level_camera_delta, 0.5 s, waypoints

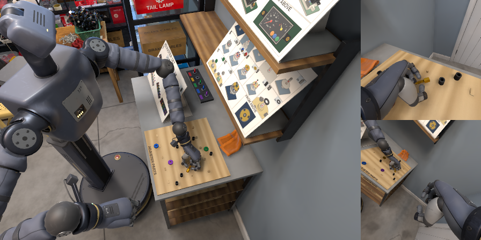R -178 730 164, 0 100 0, 93 0 37, 11, tips 17 28 107, 17 66 108, 6 43 74, -10 40 66, -21 39 60. L 39 1075 462, -21 88 -44, -91 0 43, 8, tips 17 -30 106, 18 -63 107, 6 -43 74, -10 -40 66, -22 -40 59. Base. Camera 1082, -1 81 58, 100 1 0

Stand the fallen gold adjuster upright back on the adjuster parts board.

R500500500500500500501t500500500i500500500m500500499r500500500l500500499 L500500499500500500493t500496500i500504500m500500500r500500500l501500499 B500500500
